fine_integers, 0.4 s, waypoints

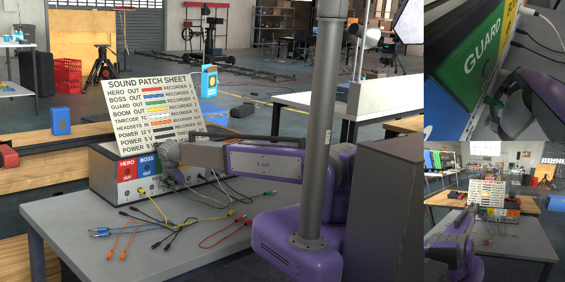R 808 120 45, 42 31 -85, 14 -95 -28, 0, tips 17 36 104, 19 60 104, 7 33 70, -8 29 64, -17 31 57. Base. Camera -753 900 751, 81 -52 -28, -53 -85 4
80752,12035,4482,-27576,-1033,-6473,0,1652,3578,10419,1875,6016,10406,654,3256,7027,-812,2861,6436,-1712,3099,5677,0,0,0

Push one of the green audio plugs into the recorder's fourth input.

80874,12117,4317,-27557,-1068,-6460,1087,1655,2611,10388,1684,6958,10557,654,3354,7966,-842,2958,7064,-1714,3146,6460,-20,-1,0
